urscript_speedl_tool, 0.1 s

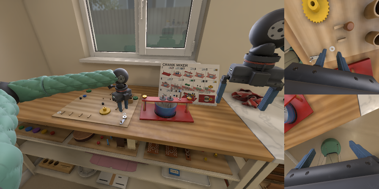R 322 201 315, 0 100 0, 93 0 -37, 110. L -117 409 575, 0 100 0, 67 0 74, 34. Base. Camera 462, 0 48 88, 100 0 0

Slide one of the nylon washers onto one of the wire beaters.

speedl(in_tool([0.000, 0.000, 0.000, 0.00, 0.00, 0.00]), a=5) # right
rq_move(0) # right
speedl(in_tool([0.006, 0.001, 0.009, 0.00, 0.00, 0.00]), a=5) # left
rq_move(177) # left
set_base([0.000, 0.000, 0.00])
